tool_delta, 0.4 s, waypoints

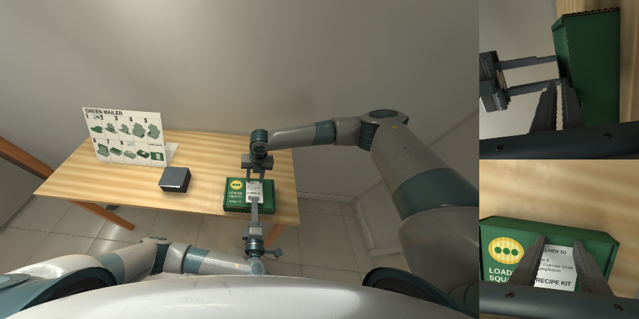R 71 665 395, 0 100 -1, 100 0 -6, 46. L 64 664 284, 6 14 99, -1 99 -14, 8. Base. Head 0 52. Camera 1569, 0 79 61, 100 0 0

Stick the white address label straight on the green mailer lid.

R500500504500501500500 L500502485500500500501 B500500500 E500500
